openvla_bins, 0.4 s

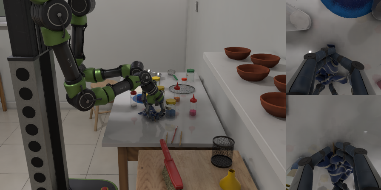R 65 120 1602, 1 93 37, -99 7 -15, 12, tips 0 -15 145, 12 14 147, -12 14 146. L 39 59 1735, 1 93 38, 97 -11 23, 0, tips 0 2 141, 12 -3 143, -12 -7 145. Base. Camera 728, -1 -93 -37

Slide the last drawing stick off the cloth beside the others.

126 126 136 128 128 128 26 128 128 128 128 128 128 128 128 128 128 128 128 128 128 128 0 128 128 128 128 128 128 128 128 128 128 128 128
